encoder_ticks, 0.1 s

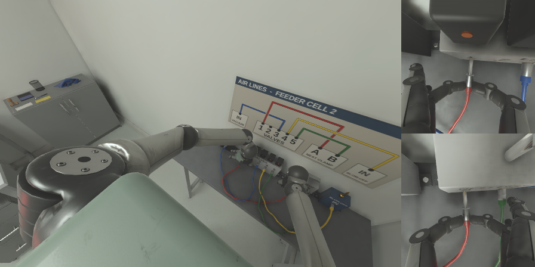R joints 24 5 -31 71 21 -80 96, 633 -178 41, 27 -23 -93, -1 -97 24, 8, tips 0 -16 129, 23 77 146, 0 10 131, -23 78 145. L joints 55 16 -76 60 -58 -45 -156, 641 110 39, 32 9 -94, -1 -99 -10, 7, tips 0 15 129, 23 -87 142, 0 -10 131, -23 -77 145. Torso joints 941. Base. Camera 120 47 806, 54 40 -74, 59 -81 0
2318,2108,1697,2851,2284,1134,3144,8,0,-16,129,23,77,146,0,10,131,-23,78,145,2673,2227,1185,2735,1389,1538,277,7,0,15,129,23,-87,142,0,-10,131,-23,-77,145,941,0,0,2048

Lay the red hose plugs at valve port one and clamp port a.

2320,2109,1694,2851,2286,1145,3147,0,0,-7,124,23,77,146,0,-5,121,-23,78,145,2685,2225,1165,2733,1399,1547,285,0,0,6,124,23,-89,140,0,4,122,-23,-78,145,942,0,0,2048
